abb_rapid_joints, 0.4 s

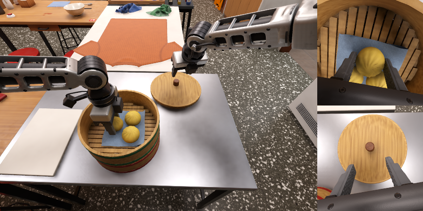R joints 98 16 -121 72 -93 46 47, 615 -75 940, 43 11 -90, 25 -97 1, 60. L joints 82 44 -101 112 79 -77 -20, 390 160 897, 0 -1 -100, 100 2 0, 52. Torso joints 455. Base. Head 2 50. Camera 117 3 1323, 64 2 -77, 3 -100 0
T_ROB_R: MoveAbsJ [98.2,15.7,-121.2,71.5,-93.1,46.0,47.2], vmax, fine, tool0;
T_ROB_R: g_MoveTo 60.2;
T_ROB_L: MoveAbsJ [82.3,44.4,-101.0,111.9,79.0,-76.7,-19.6], vmax, fine, tool0;
T_ROB_L: g_MoveTo 52.3;
Set_torso [454.9];
Set_base [0.0,0.0,0.0];
Set_head [2.0,50.1];

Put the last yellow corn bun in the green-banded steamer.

T_ROB_L: MoveAbsJ [81.1,44.4,-101.2,111.4,77.8,-75.9,-19.8], vmax, fine, tool0;
T_ROB_L: g_MoveTo 52.0;
Set_base [0.2,0.1,0.0];
